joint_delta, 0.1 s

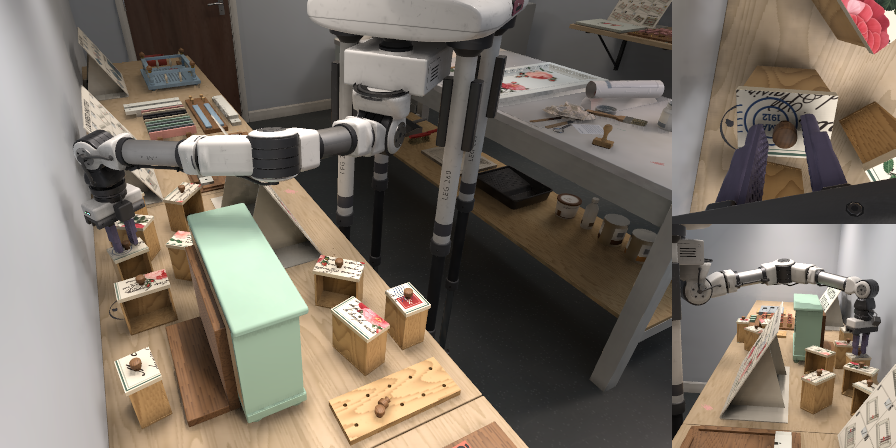R joints 4 102 98 76 77 85 17, 701 -402 121, 0 0 -100, -100 9 0, 27. Torso joints 669. Base. Camera 1205 406 718, -73 -40 -55, -48 88 0

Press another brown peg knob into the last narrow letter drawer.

R500500500500500500500509 B500500500
